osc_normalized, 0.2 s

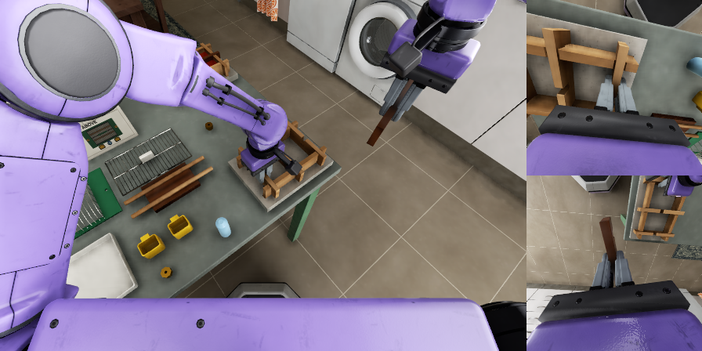R 421 -220 329, 0 0 -100, 60 80 0, 11. L 445 1 62, 0 0 -100, -61 79 0, 11. Base. Head 0 60. Camera 117 0 632, 50 0 -87, 0 -100 0

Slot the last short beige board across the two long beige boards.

[0.000, 0.000, 0.000, 0.000, 0.000, 0.000, 1.00, -0.002, 0.000, -0.034, 0.000, 0.000, 0.000, 1.00, 0.000, 0.000, 0.000, 0.000, 0.000]
